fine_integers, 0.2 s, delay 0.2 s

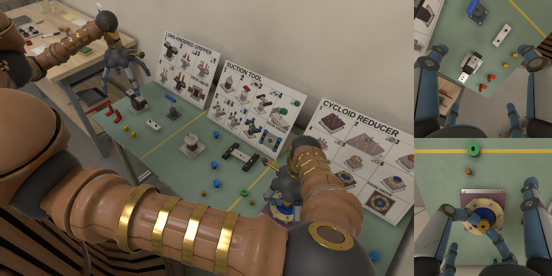R 625 -406 88, 0 0 -100, 82 -57 0, 22, tips 0 -21 162, 123 0 175, 1 21 162, -115 0 177. L 449 446 214, 0 0 -100, 0 -100 0, 195, tips 0 110 179, 110 0 179, 0 -110 179, -110 0 179. Base. Camera 184 -621 900, 37 57 -73, 81 -59 -6
62496,-40576,8780,27858,14511,-5,2242,0,-2082,16228,12267,2,17493,71,2120,16204,-11504,-3,17670,44939,44607,21407,-31393,-8,17,19540,0,10975,17883,10983,0,17879,-1,-10981,17880,-10981,0,17880,0,0,0

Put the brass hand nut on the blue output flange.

62505,-40583,8264,27849,14515,3,741,0,-1774,16024,12667,2,17293,59,1620,15905,-11515,-3,17661,44954,44611,21398,-31404,-7,18,19540,0,10977,17882,10983,0,17879,-1,-10981,17880,-10981,0,17880,-2,15,4
